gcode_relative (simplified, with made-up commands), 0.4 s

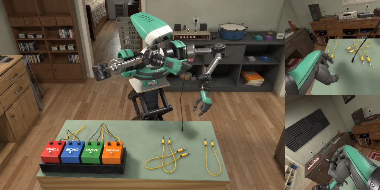R 544 -27 475, -10 93 -34, 99 11 0, 0, tips 17 35 106, 19 56 108, 7 45 62, -10 43 56, -22 41 51. L 530 72 133, -1 -49 -87, -100 2 0, 27, tips 15 -18 125, 16 -76 126, 6 -44 75, -10 -40 66, -21 -39 60. Base. Camera 1478 -682 992, -79 32 -53, 40 92 -3

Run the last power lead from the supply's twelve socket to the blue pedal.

T1 G91 G1 X-2.4 Y1.2 Z29.5 A4.1 B0.4 C-5.4 S0.0
T2 G91 G1 X7.2 Y-24.5 Z-22.6 A-4.1 B0.6 C0.5 S32.1
T2 M100 (thumb) 0.0 2.3 0.0
T2 M100 (index) 0.1 -1.6 0.0
